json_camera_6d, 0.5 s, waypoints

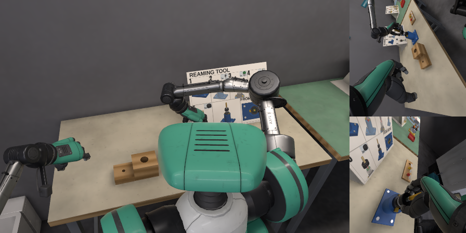R 83 57 1069, 2 80 60, 100 -6 4, 34, tips 14 20 124, 21 69 126, 3 70 126, -12 63 122, -28 64 109. L -328 152 841, -25 41 88, -85 34 -40, 41, tips 16 -9 125, 15 -84 126, 7 -44 74, -9 -40 66, -21 -39 60. Base. Camera 879, 0 -77 -64
{"right": {"position": [0.083, 0.057, 1.069], "rotation": [-0.066, -0.602, 0.795, 0.998, -0.056, 0.040], "gripper": 0.034, "thumb": [0.014, 0.020, 0.124], "index": [0.021, 0.069, 0.126], "middle": [0.003, 0.070, 0.126], "ring": [-0.012, 0.063, 0.122], "little": [-0.028, 0.064, 0.109]}, "left": {"position": [-0.328, 0.152, 0.841], "rotation": [0.467, 0.845, -0.262, -0.848, 0.344, -0.403], "gripper": 0.041, "thumb": [0.016, -0.009, 0.125], "index": [0.015, -0.084, 0.126], "middle": [0.007, -0.044, 0.074], "ring": [-0.009, -0.040, 0.066], "little": [-0.021, -0.039, 0.060]}, "base": [0.000, 0.000, 0.000]}

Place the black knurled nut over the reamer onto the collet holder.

{"right": {"position": [0.083, 0.055, 1.070], "rotation": [-0.384, -0.555, 0.738, 0.923, -0.249, 0.293], "gripper": 0.036, "thumb": [0.014, 0.020, 0.124], "index": [0.021, 0.070, 0.126], "middle": [0.003, 0.071, 0.126], "ring": [-0.012, 0.064, 0.122], "little": [-0.028, 0.065, 0.109]}, "left": {"position": [-0.328, 0.152, 0.841], "rotation": [0.467, 0.845, -0.262, -0.848, 0.343, -0.403], "gripper": 0.040, "thumb": [0.016, -0.008, 0.125], "index": [0.015, -0.085, 0.126], "middle": [0.007, -0.044, 0.075], "ring": [-0.009, -0.040, 0.066], "little": [-0.021, -0.039, 0.060]}, "base": [0.000, 0.000, 0.000]}
